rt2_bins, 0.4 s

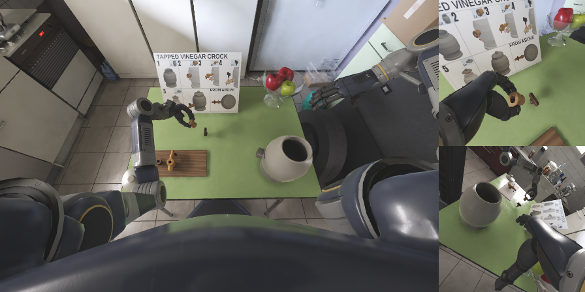R 440 -450 261, 0 0 -100, -1 100 0, 96, tips 15 -29 113, 21 123 113, 4 124 114, -12 124 111, -29 119 90. L 521 112 107, -20 -48 -85, -97 23 9, 30, tips 15 -23 124, 23 -68 126, 6 -69 126, -10 -42 56, -22 -42 51. Base. Camera 96 -5 692, 44 -2 -90, -6 -100 0

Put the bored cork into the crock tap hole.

0 128 128 128 128 128 128 0 128 128 128 128 128 128 128 128 128 128 128 128 128 128 128 89 61 126 77 139 116 214 128 128 128 128 128 128 128 128 128 128 128 128 128 128 128 128 128 128
